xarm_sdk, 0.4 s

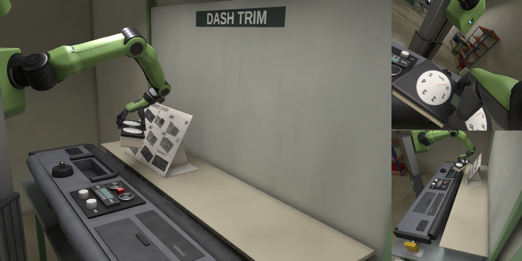R 413 -373 1082, 3 18 -98, -36 92 16, 96, tips 15 -10 124, 21 101 126, 4 100 126, -12 100 122. Base. Camera -1085 -892 1505, 95 15 -27, 16 -99 1
arm.set_servo_cartesian([413.0, -373.3, 1082.2, 170.7, 5.5, -159.8])
arm.set_gripper_position(846)
arm.move_thumb(15.1, -9.8, 123.8)
arm.move_index(20.6, 101.1, 125.5)
arm.move_middle(3.8, 100.2, 125.5)
arm.move_ring(-12.5, 100.4, 121.6)
base.move(0.0, 0.0, 0.0)

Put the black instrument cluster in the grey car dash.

arm.set_servo_cartesian([413.9, -372.0, 1084.1, 170.7, 5.5, -159.8])
arm.set_gripper_position(714)
arm.move_thumb(15.1, 44.1, 122.7)
arm.move_index(20.5, 78.1, 128.5)
arm.move_middle(4.6, 83.0, 124.5)
arm.move_ring(-11.7, 93.8, 122.5)
base.move(-92.0, -10.1, 13.2)
